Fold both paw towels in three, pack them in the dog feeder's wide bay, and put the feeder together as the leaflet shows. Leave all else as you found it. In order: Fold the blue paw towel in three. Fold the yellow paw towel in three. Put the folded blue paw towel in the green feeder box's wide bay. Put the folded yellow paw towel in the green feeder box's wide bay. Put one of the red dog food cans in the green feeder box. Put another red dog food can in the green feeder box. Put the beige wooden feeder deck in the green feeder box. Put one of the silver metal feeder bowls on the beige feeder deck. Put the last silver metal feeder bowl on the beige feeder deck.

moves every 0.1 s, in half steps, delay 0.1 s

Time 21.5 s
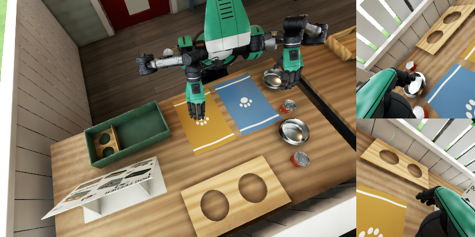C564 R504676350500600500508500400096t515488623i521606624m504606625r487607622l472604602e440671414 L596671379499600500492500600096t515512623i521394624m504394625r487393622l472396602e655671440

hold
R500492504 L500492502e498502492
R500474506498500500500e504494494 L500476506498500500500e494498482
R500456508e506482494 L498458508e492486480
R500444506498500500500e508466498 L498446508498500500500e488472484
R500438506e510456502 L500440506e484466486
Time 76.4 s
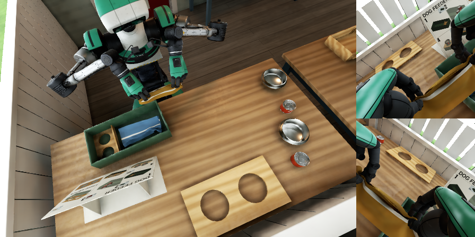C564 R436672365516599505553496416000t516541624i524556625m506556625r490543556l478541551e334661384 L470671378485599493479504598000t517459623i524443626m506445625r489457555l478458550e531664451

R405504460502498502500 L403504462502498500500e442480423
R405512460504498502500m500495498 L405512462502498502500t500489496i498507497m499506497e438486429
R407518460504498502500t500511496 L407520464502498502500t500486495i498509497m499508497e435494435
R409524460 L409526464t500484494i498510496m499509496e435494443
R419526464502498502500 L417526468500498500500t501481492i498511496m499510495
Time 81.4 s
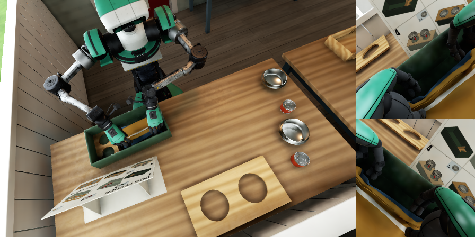C564 R406719330514599509555500416033t515523624i524571625m506571625r490540566l479539559e316678395 L439717345484599496478500597033t515477624i524429626m506429625r490460566l478461559e507677427

R496430510 L498408512t500501500i500499500m500499500e500456498
R496424510 L516410518500498498500
R498424510 L539424525500494498500t500502500i500498500m500498500
R500438508 L567458532500490496500t500502500i500498500
R498452506 L589488536500488494500t500503500i500498500m500498500
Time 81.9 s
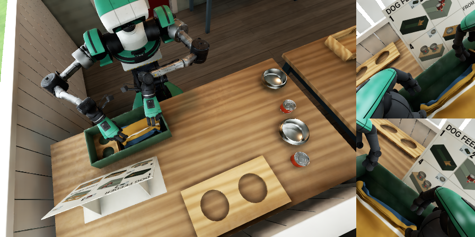C564 R405700333514599508555499416033t515523624i524571625m506571625r490540566l479539559e316673395 L445696350485599495475501597036t515479624i524428626m506427625r490460566l478461559e512668430

R498474504 L599502536500488494500i500498500m500498500e563500555
L601504536500488494500t500502500i500498500m500498500e561498559
Re500494500 L599504536502488494500t501503500i500497500m500497500e555502561
L599506536502488494500m500498500e549504561
L599502536500488494500t500503500i500497500m500497500e546502567
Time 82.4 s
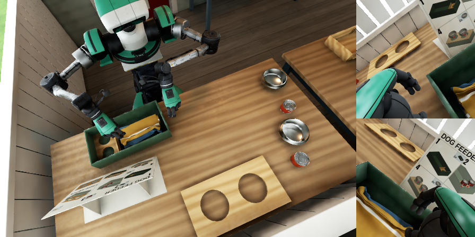C564 R405696333514599509555500416033t515523624i524571625m506571625r490540566l479539559e317672394 L471696359491599494464503593043t515482624i524424626m506424625r490460566l478461559e528669446

L599504538500486492500t500502500e541506565
L599502536500486492500t500503500i500497500m500497500e535502565
L599504536502488494500e532500569
L599502536502488494500t500503500i500497500m500497500
L599504536502488494500
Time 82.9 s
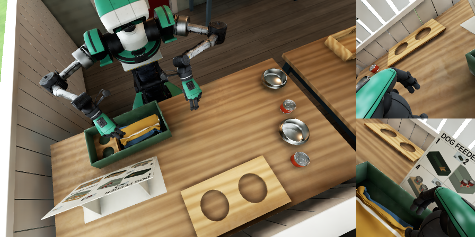C564 R405696333514599509555500416033t515523624i524571625m506571625r490540566l479539559e317672394 L496697368497600493454505589050t515485624i524421626m507420625r490460566l478461559e536670461

L599504536500488494500t500503500i500497500m500497500
L599504536500486494500
L599504536502486494500t500504500i500497500m500497500
L599502534502488492500t500502500
L599502536502488492500t500504500i500497500m500497500e505494556
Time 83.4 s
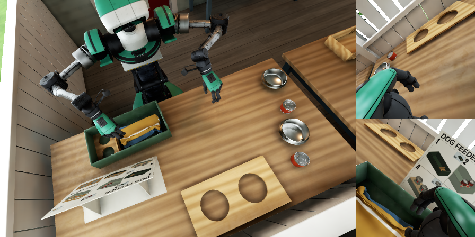C564 R405696333514599509555500416033t515523624i524571625m506571625r490540566l479539559e317672394 L526698379504600494444507582058t515490624i524417626m507416625r490460566l478461559e541671482

L599504536500486494500t500502500e503492554
L599502536500486494500t500504500i500497500m500497500
L599504536502488494500t500502500
L599504534502488494500t500503500i500497500m500497500
L599504534502488494500
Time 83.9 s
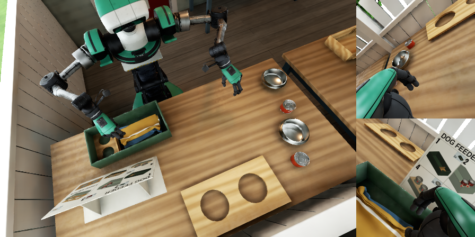C564 R405696333514599509555500416033t515523624i524571625m506571625r490540566l479539559e317672394 L550699387510599496436510576065t515493624i524413626m507413625r490460566l478461559e541670492

L599502536502486492500t500503500i500497500m500497500
L599504536502486492500t500503500
L597504536502488494500t500504500i500497500m500497500
L599504536502488494500
L599504534502486494500t500503500i500497500m500497500
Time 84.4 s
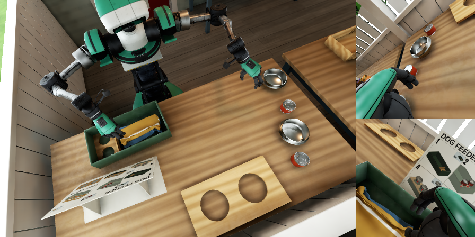C564 R405696333514599509555500416033t515523624i524571625m506571625r490540566l479539559e317672394 L580701398516599500427512567074t515498624i524409626m507409625r490460566l478461559e540671499

L599502534502486492500t500503500i500497500m500497500
L599502534502488492500t500503500i500497500m500497500
L599504536502488494500i500497500m500497500
L597504534502488494500t500502500i500497500m500497500e502496482
L599502534502488492500t500503500i499497500m500497500
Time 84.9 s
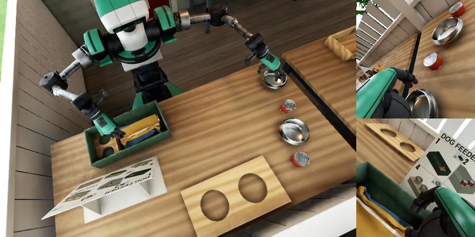C564 R405696333514599509555500416033t515523624i524571625m506571625r490540566l479539559e317672394 L604702407520598504421514559081t515502624i524405626m507405625r490460566l478461559e541671497

L597500534502488492500
L593504532502486494500t500503500i500498500m500498500
L579502526502488494500
L560500519502492494500
L532498511
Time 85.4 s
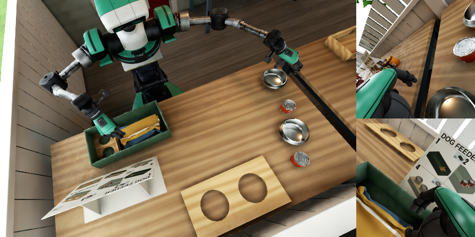C564 R405696333514599509555500416033t515523624i524571625m506571625r490540566l479539559e317672394 L631703417524597509415516550090t515506624i524401626m507401625r490460566l478461559e541671486

hold
hold
hold
hold
hold
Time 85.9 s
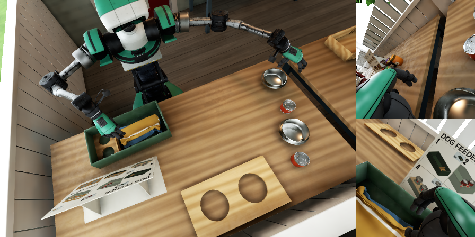C564 R405696333514599509555500416033t515523624i524571625m506571625r490540566l479539559e317672394 L633703417525596510415517549090t515506624i524401626m507401625r490460566l478461559e541671485

L500498498
hold
hold
hold
L474498493498504500500t500497501m499501500
R500500502t500501500i500499500m500499500 L446498485498506502500t501492501i499503500m499504500r500499499l501500499
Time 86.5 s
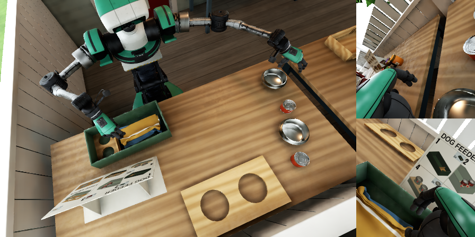C564 R405696333514599509555500416033t515523624i524571625m506571625r490540566l479539559e317672394 L632703416525596509415518550089t515506624i524401626m507401625r490460566l478461559e541671486

R498500504498500498500 L422498478498510502500t500496500i500504500m500503500r500499500l501500501
R498500506t500502500 L407498472496512502500t500494501i500503501m500503500r500500499l501500500
R498502506496500498500t500501500i500499500m500499500 L397498470496514504500t500503499i500500499m500502500r500500501l500500501
L393498470496514506500t500498500i500503500m500505500
R498502504498500500500t500505499i500497499m500498499r500500499 L393498468496514506500t500500499i500502499m500504500
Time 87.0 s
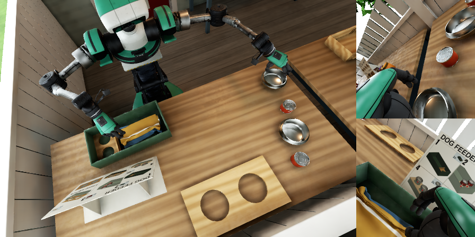C564 R404696334515599507555497416031t515524624i524570625m506570625r490540566l479539559e315672396 L607702409524597503421518558080t515501625i524405626m506406625r490460566l479461559e540671499

R500502506498500500500t500502500i500498500m500498500r500499500 L395498468496514504500t500498500i500504500m500505500
R498502506t500504499r500500499 L395498468496514504500t500498500i500504500
R498502504496500498500t500500501r500500501 L393498470496514506500t500497500i500505500m500505500
R500500504t500503500i500499500m500499500r500501500 L393498468496514506500i500505500m500503500
R500500504t501507499i499496499m500496499r500500498l500500498 L395498468496514506500t500497500i500504500m500505500
